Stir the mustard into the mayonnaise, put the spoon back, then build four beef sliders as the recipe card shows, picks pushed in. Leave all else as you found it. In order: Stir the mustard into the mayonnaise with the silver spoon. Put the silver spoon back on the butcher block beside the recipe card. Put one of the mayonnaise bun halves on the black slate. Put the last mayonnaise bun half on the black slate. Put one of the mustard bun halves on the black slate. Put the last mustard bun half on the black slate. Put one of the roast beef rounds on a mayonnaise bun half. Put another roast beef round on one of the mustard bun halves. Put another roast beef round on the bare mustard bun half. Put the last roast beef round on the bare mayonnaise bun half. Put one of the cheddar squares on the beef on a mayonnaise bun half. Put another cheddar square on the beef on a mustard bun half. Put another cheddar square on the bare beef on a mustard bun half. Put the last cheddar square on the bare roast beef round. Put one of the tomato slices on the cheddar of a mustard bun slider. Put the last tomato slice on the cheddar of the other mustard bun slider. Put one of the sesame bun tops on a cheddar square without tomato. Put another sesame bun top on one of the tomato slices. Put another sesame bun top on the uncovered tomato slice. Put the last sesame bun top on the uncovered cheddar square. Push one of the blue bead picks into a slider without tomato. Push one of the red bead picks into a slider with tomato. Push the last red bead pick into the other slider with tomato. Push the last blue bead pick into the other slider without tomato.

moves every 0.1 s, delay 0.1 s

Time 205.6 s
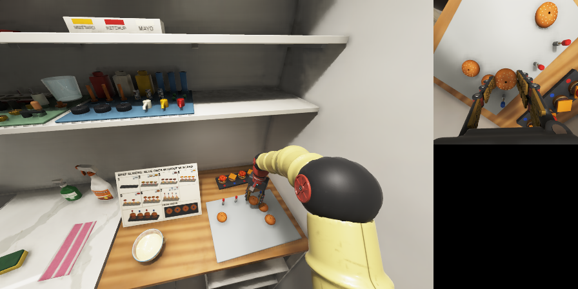C534 R553676374501600502416500555055e548548289

R509497549
R511499552
R512498552
R513498552
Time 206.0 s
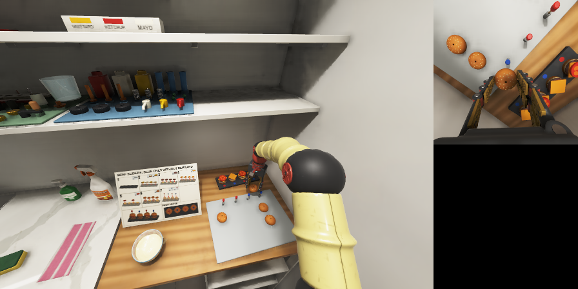C534 R558676395501600501416500555055e550556304

R512499553
R510499554
R509499554
R507500549
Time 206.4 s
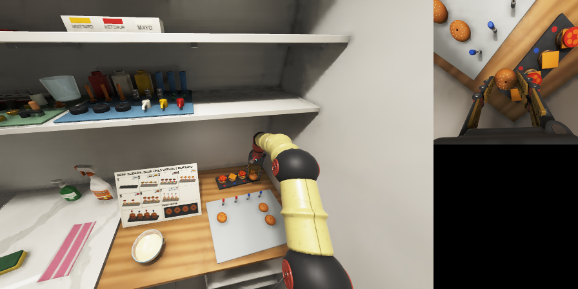C534 R562676419501600501416500555055e552570321

R506502541
R505504529
R504506518
R502507508
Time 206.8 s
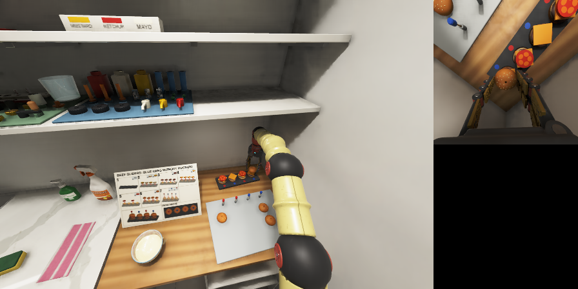C534 R565678432501600501416500555055e554582331

R501507502
R500503499
hold
hold
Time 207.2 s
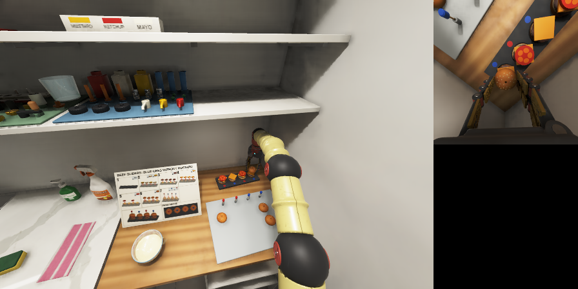C534 R565680433501600502416500555055e554584332

hold
R500499499
hold
R500499498
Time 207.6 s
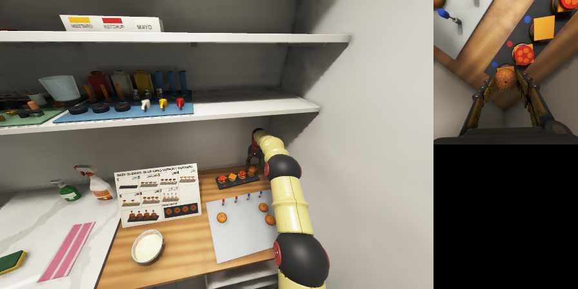C534 R565680433501600502416500555055e554584332

hold
hold
hold
R499504499
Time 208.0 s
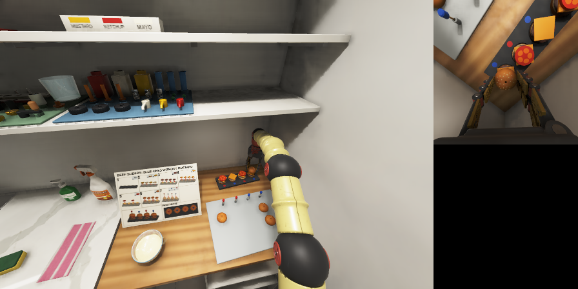C534 R565681433501600502416500555055e554584332

R499510499
R499510499
R500506499501500500515
R500502499501500500511
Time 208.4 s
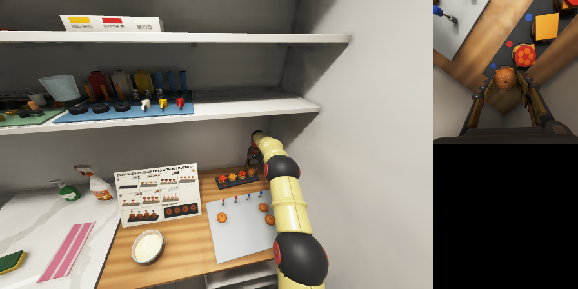C534 R564685433501600502416500555055e554585333

hold
hold
hold
hold
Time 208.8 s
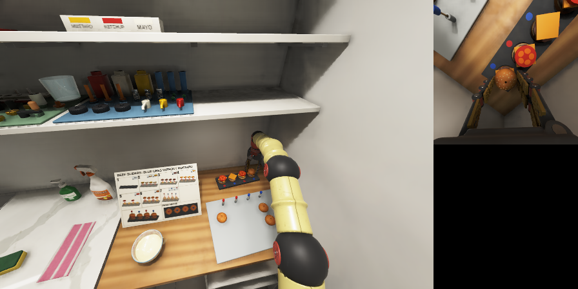C534 R564685434501600503416500555062e554585333

hold
hold
hold
hold
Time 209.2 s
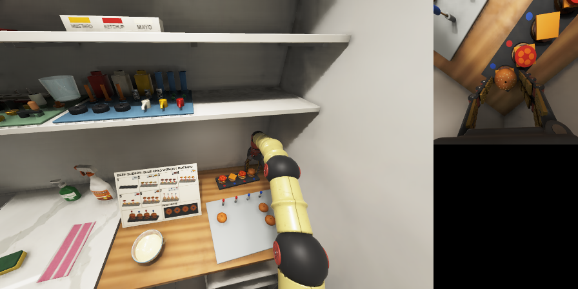C534 R564685434501600503416500555066e554585333

hold
hold
R501497498
hold
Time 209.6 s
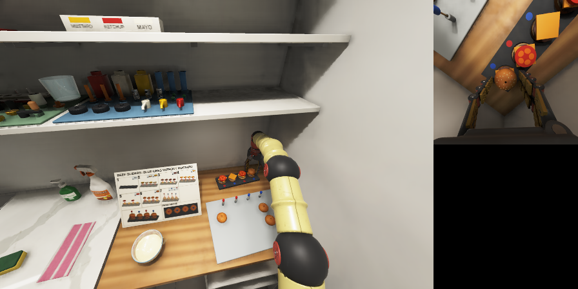C534 R564685433501600503416500555066e554585333

hold
hold
R500491499
R500482498
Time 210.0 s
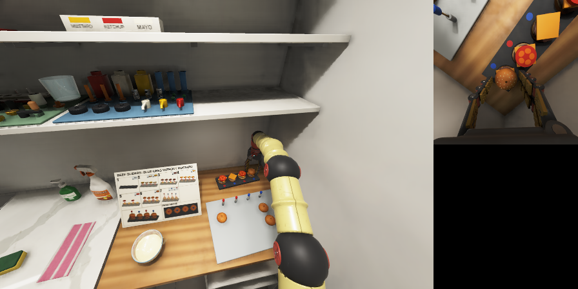C534 R564684433501600503416500555066e554585333

R501477493
R501479484
R503483469500498500500
R504487457500497500500
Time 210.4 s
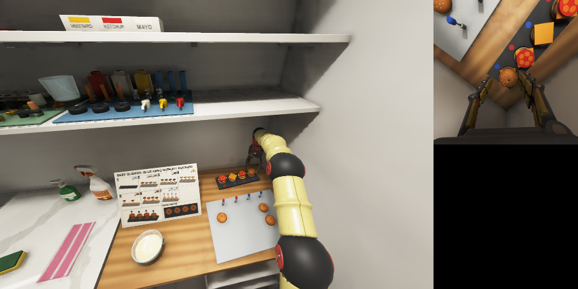C534 R565676427501600503416500554066e554576326

R504492448499496500500
R504495446499496500500
R504498447499496500500
R504499448499496500500
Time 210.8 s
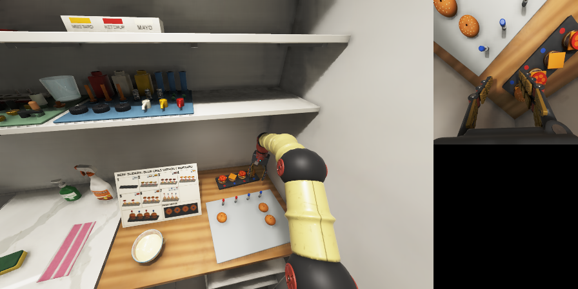C534 R566674405501600504413499549066e554561310

R505501448499496500500
R505502449499496500500
R504504449499496500500
R503507451499496500500
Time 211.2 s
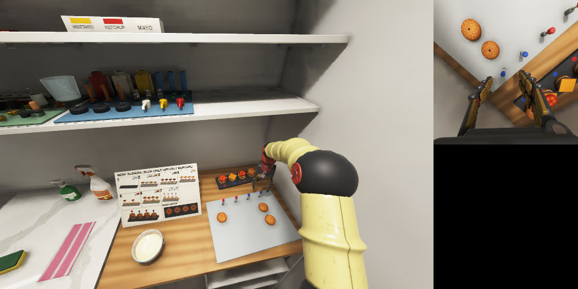C534 R568676384501600504410499543066e553551295

R503511457499496500500
R503514466499497500500
R502516479
R501515490
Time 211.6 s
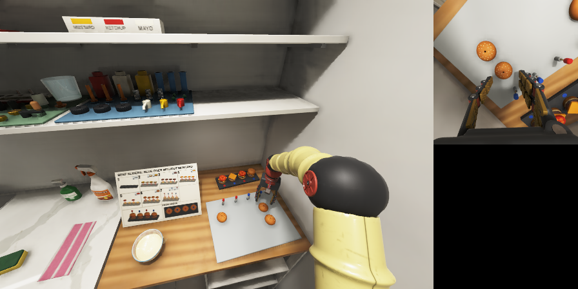C534 R569682370501600504408499539066e553549288

R500512496
R500507499
R500502499
hold
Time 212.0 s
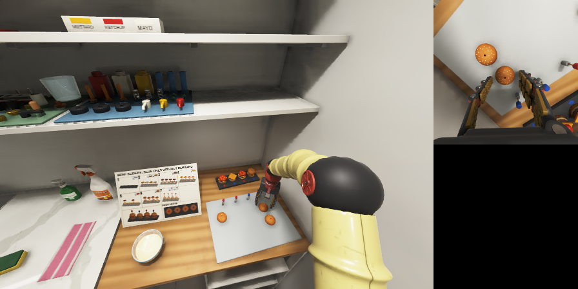C534 R569686369501600503408500539066e553550289

hold
hold
R502507499
R503516499
